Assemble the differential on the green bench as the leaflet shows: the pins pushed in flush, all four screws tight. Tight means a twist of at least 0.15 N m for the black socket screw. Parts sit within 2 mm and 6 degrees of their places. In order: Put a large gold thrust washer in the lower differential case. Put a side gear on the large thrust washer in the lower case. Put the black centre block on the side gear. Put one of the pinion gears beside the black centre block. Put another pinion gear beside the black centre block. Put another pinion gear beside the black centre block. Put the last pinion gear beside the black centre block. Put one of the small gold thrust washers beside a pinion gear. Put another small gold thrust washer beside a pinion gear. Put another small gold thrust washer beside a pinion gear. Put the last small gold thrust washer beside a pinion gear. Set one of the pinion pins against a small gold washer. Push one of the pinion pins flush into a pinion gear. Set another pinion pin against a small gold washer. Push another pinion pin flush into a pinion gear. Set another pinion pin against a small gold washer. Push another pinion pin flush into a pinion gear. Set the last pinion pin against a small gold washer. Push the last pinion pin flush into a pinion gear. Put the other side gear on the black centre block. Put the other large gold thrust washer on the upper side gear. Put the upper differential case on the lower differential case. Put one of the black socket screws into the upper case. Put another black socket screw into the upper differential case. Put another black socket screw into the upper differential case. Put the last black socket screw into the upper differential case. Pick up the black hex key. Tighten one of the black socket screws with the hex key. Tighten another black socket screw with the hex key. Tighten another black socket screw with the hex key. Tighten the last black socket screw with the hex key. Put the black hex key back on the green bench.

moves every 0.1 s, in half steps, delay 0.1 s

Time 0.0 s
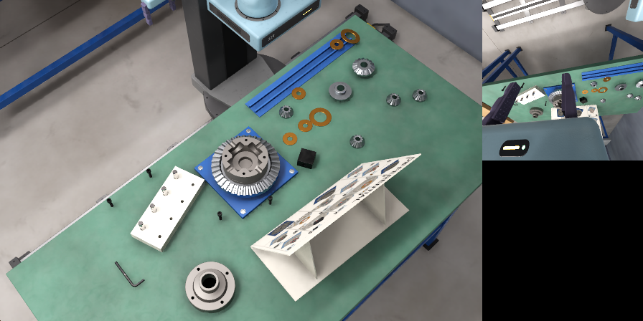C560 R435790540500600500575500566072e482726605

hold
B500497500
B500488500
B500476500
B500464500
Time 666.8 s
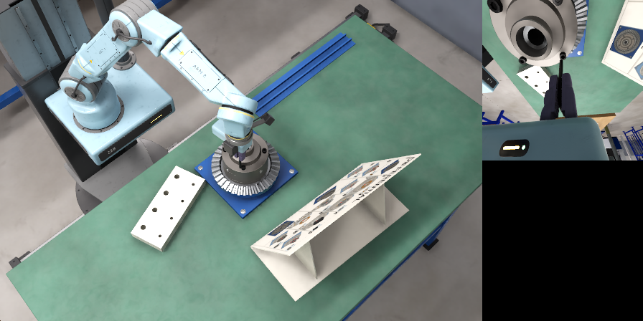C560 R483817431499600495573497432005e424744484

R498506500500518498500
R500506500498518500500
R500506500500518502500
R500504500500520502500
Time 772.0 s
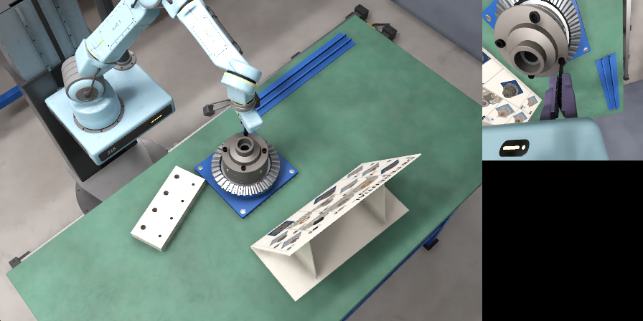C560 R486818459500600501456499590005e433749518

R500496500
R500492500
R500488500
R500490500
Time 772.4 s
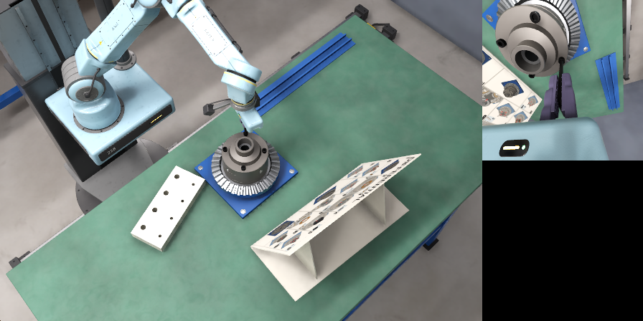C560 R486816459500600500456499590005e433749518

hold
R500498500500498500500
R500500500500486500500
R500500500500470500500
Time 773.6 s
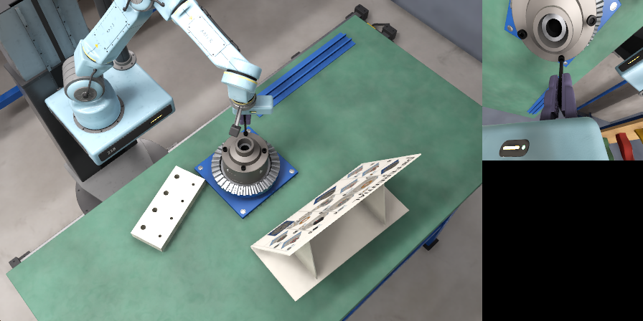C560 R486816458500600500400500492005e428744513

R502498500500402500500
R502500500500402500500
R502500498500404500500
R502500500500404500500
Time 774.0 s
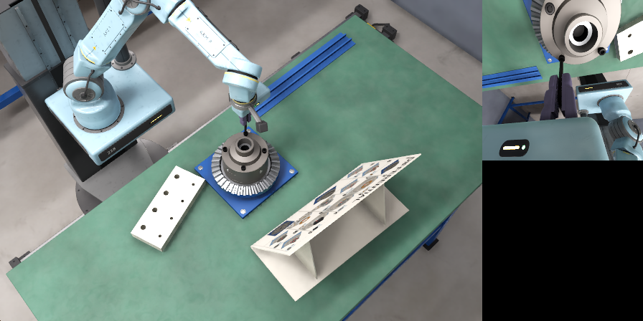C560 R487816458500600500440500420005e425742507

R504500502500404500500
R502500500502404500500
R502500500502402500500
R500500502500404500500
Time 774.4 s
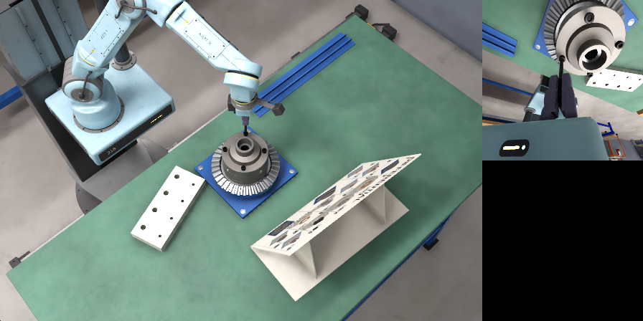C560 R487816458500600500510500400005e423740503

R500500504500404500500
R500500502500404500500
R500500502500404500500
R500500502500402500500
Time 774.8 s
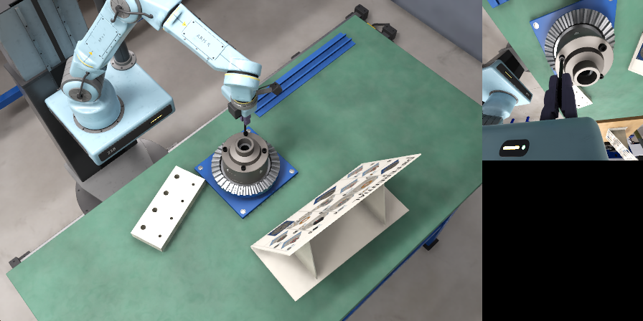C560 R487816459500600500568500426005e421739500

R500500502500404500500
R500500504500402500500
R500500504500404500500
R498498502500404500500
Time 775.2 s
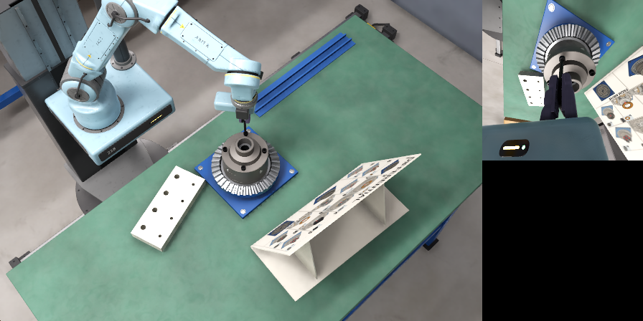C560 R487816460500600500600500501005e418738494

R498498500500404500500
R498500500500404500500
R498502500498410500500
R498502500498422500500
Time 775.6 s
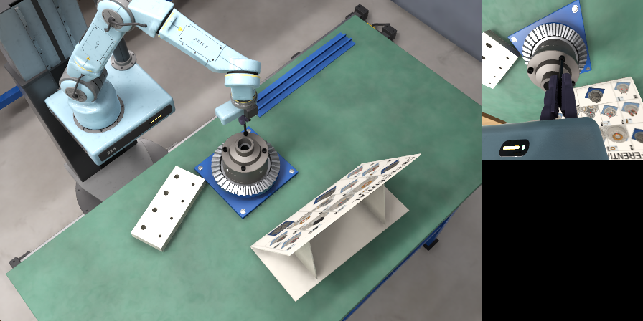C560 R486816459500600500574500567005e416737491

R500500500500440500500
R500500498500460500500
R500500500500480500500
hold
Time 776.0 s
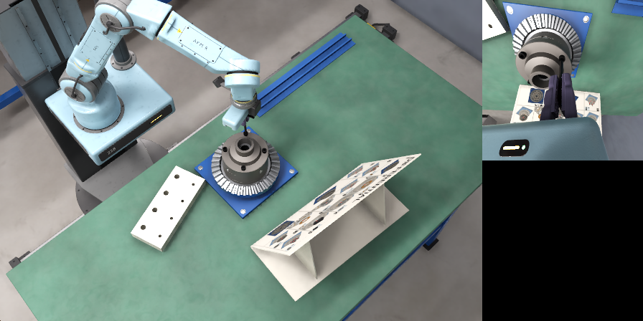C560 R486816459500600500549500587005e416737489

hold
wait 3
R498500498
hold
R498502498
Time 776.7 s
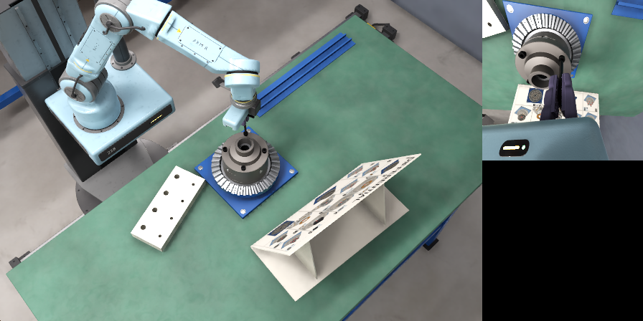C560 R486816459500600500549500587005e415737489

hold
R498502500500498500500
R500502502
R500502502
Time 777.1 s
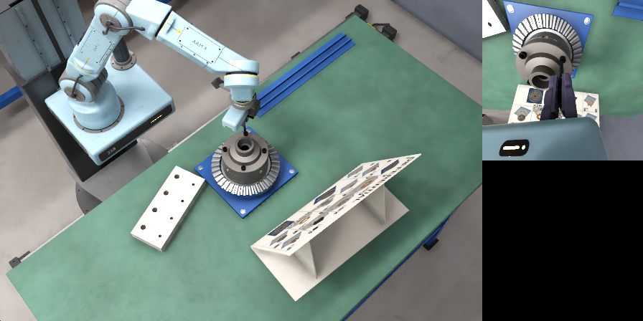C560 R486816459500600500548500588005e415737489

R502504500
hold
R500504500
R500504500
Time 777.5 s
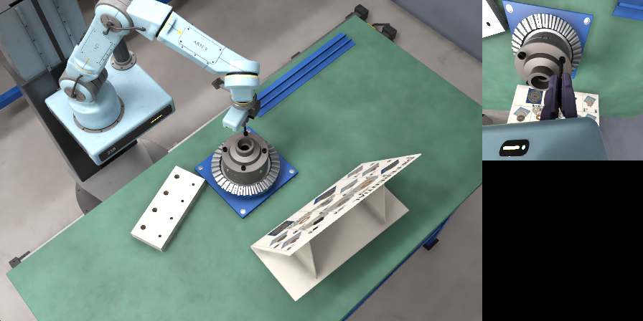C560 R486817459500600500548500588005e416737489

R500504500
R500500500
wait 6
R500498498
R500496500
hold
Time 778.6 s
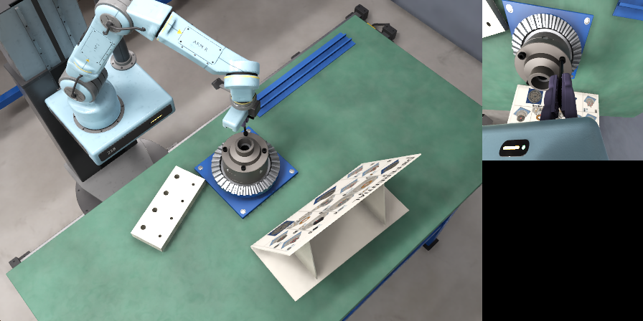C560 R486817459500600500548500588005e416737489

R502500502
hold
R502502500
R500504500
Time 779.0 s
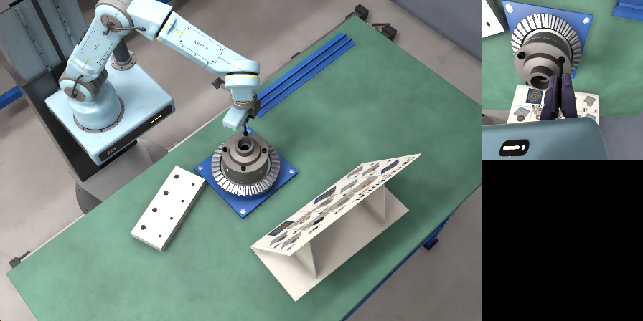C560 R486817459500600500548500588005e416737489

R500504500
R500504500
R500500500
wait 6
R500502500
R500504500500510500500
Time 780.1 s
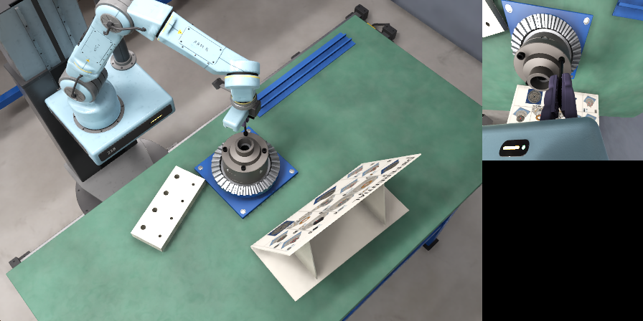C560 R486817459500600500548500588005e416738489

R500506500500526500500
R500504500500538500500
R500502500500540500500
R500502500500540500500
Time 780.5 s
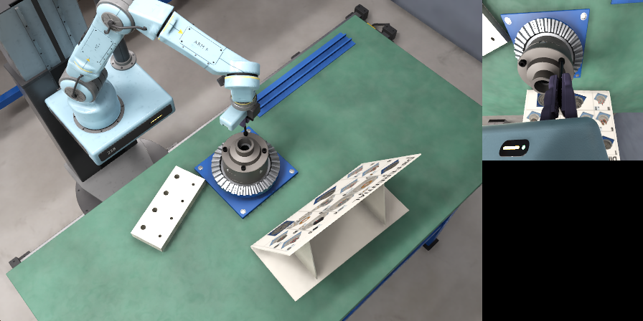C560 R486818460500600500566500576005e416738490

R500504500500540500500
R500504500500542500500
R502502500500540502500
R502502500500540502500
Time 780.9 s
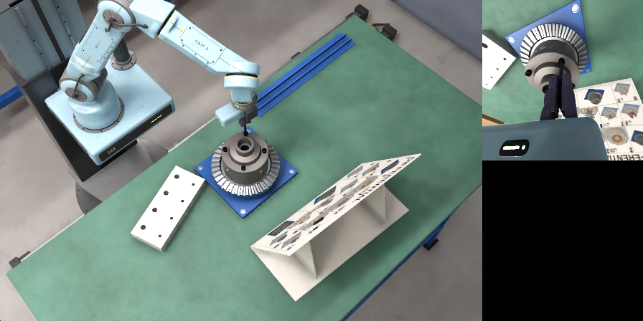C560 R487818460500600500588500548005e417738492

R500504500500540500500
R500502500500546500500
R500502498502554500500
R500502498502560500500
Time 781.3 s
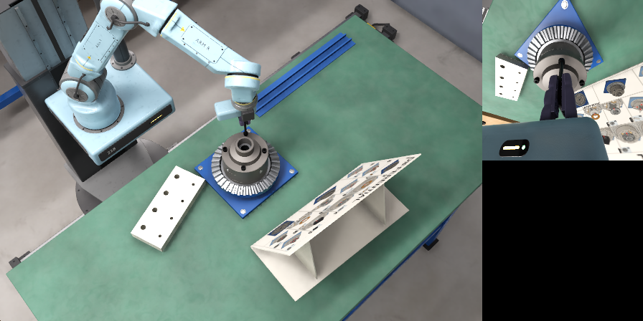C560 R487818459500600500599500514005e419738494

R500504498500566500500
R500504498500568502500
R500504498500566502500
R498502500500566500500
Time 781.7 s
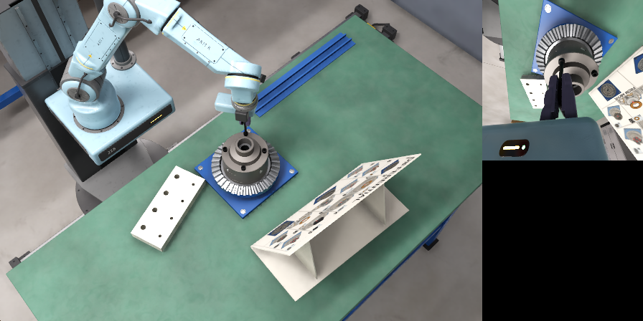C560 R487818459500600500593500464005e420739496

R498502500500566500500
R500504500500566502500
R500504498502566502500
R498504498502566500500
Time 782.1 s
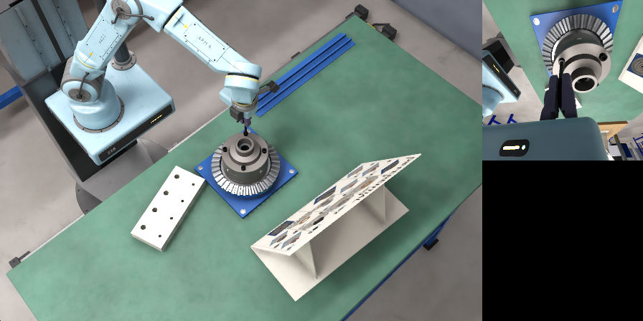C560 R487819459500600500564500423005e422740499

R498504500500566500500
R498504500500566502500
R498502500500566502500
R498504500500568500500
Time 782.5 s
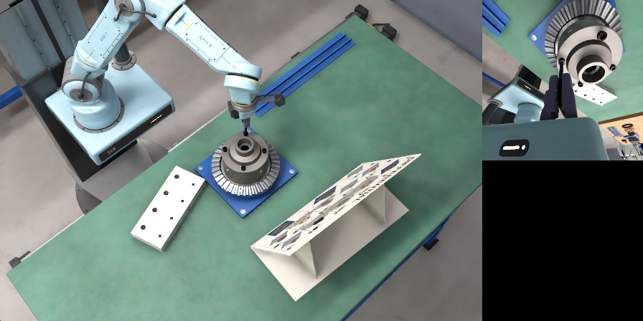C560 R487819459500600499518499402005e423740502

R498504500500566500500
R498504500502566500500
R498504500502568502500
R498502502500566502500
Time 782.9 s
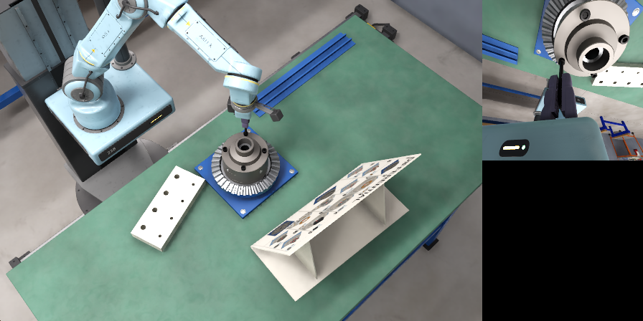C560 R487819458500600500467500406005e425742505

R498502502500566500500
R498504502500564500500
R498504500502566500500
R498504502502566500500
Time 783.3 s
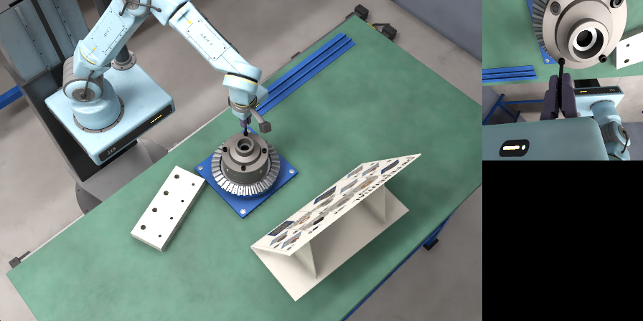C560 R486819458500600500425500434005e427743508

R498504502500566500500
R500504502500566502500
R500504502500566502500
R500504502500566500500
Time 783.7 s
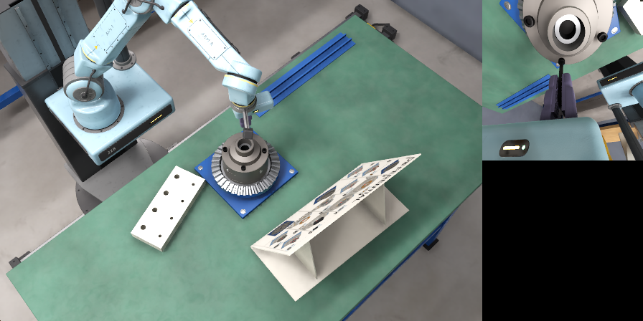C560 R486819458499600500402499479005e429744511

R500502502500566500500
R500504502500566500500
R500504502500566500500
R500504502500566500500
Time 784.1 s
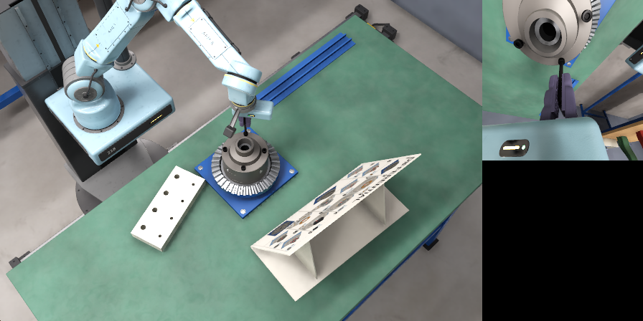C560 R486819458500600500404500530005e430746514

R500502502500566500500
R500504502498566500500
R500504502500566500500
R500504502500566500500
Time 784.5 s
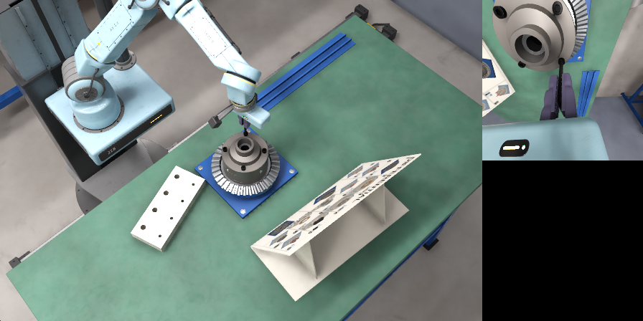C560 R486819459500600500431500572005e432748517

R502504502500558502500
R502504500500544502500
R500504500500528500500
hold
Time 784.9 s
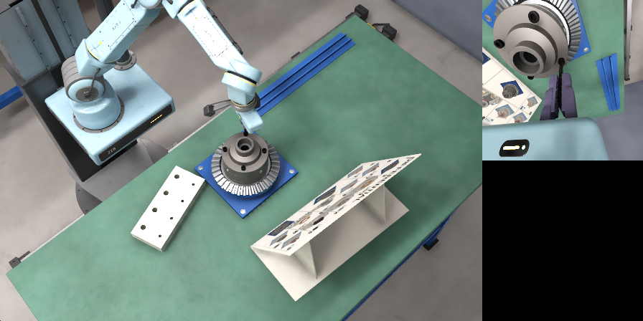C560 R486819459500600500460500592005e433749519

hold
R500500500500500500500
R500496500
R500492498
R500488500
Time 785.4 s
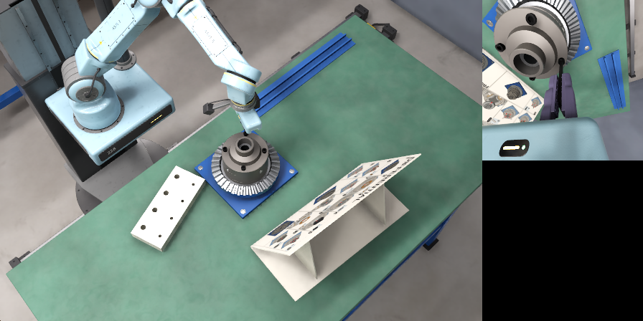C560 R486818459500600500461500592005e433749519

R500490500
hold
R502498500500496502500
R502498500500484502500
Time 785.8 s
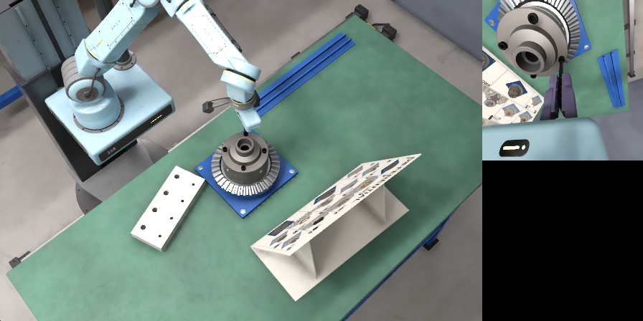C560 R486817459500600500461500592005e433749519

R500500500500470500500
R498498498500448498500
R500498498500430500500
R500500496500416500500
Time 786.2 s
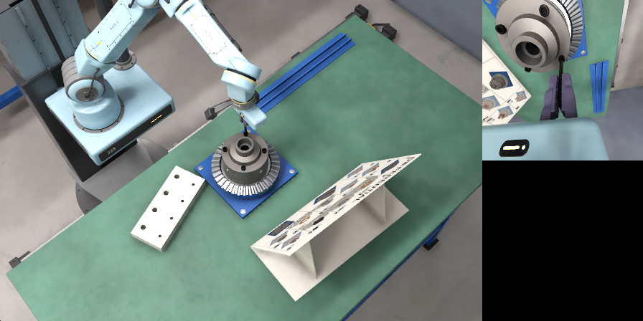C560 R486816459500600500429500570005e431747517

R500500496500408500500
R500500498500406500500
R500500498500404500500
R500500498500402500500
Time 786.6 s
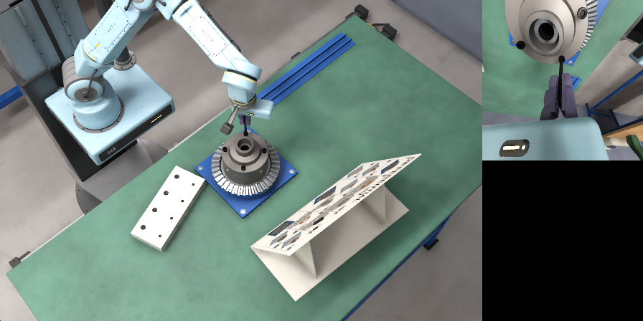C560 R486816458500600499400500507005e429745513

R500500496502402500500
R502502498502404500500
R502502498500404500500
R502500500500404500500
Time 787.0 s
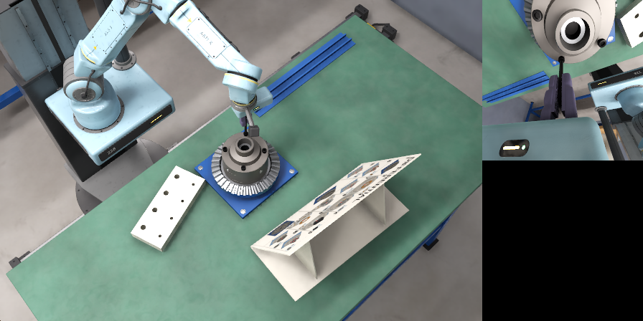C560 R486817458500600500417500444005e427743509

R504498502500404500500
R504500500500404500500
R502500502500402500500
R502500500502404500500
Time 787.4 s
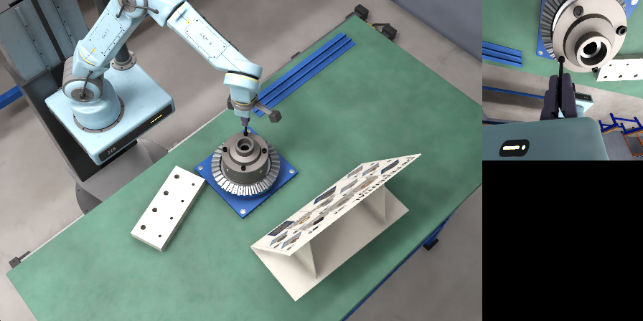C560 R487817458500600499486499401005e424741504

R502498500502404500500
R502500502500404500500
R500502504500406500500
R500502504500402500500
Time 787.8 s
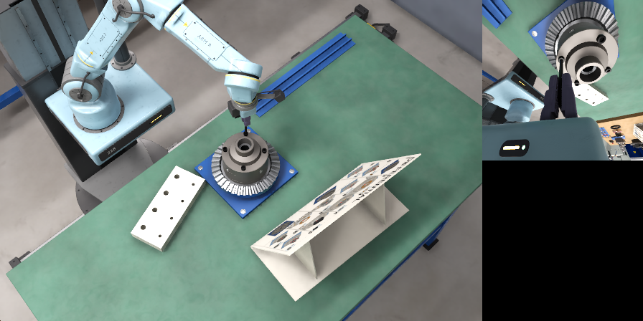C560 R487817459500600500549500413005e422740500

R500500502500402500500
R500498502500404500500
R500500502500404500500
R498500502500406500500
